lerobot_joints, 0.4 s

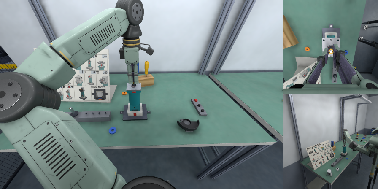R joints -69 116 64 94 60 111 44, 652 113 233, 0 0 -100, -98 -18 0, 13. Torso joints 621. Base. Head 9 39. Camera 241 13 482, 77 12 -63, 15 -99 0
{"j1.pos": -69.3, "j2.pos": 116.5, "j3.pos": 64.2, "j4.pos": 93.7, "j5.pos": 59.8, "j6.pos": 110.8, "j7.pos": 43.5, "grip.pos": 11, "t1.pos": 620.7, "forward.pos": 0.0, "left.pos": 0.0, "turn_left.pos": 0.0, "pan.pos": 8.5, "tilt.pos": 38.9}

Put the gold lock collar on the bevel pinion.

{"j1.pos": -69.3, "j2.pos": 115.9, "j3.pos": 64.7, "j4.pos": 94.4, "j5.pos": 60.3, "j6.pos": 110.3, "j7.pos": 43.4, "grip.pos": 0, "t1.pos": 620.6, "forward.pos": -0.1, "left.pos": -0.1, "turn_left.pos": 0.0, "pan.pos": 8.5, "tilt.pos": 38.9}
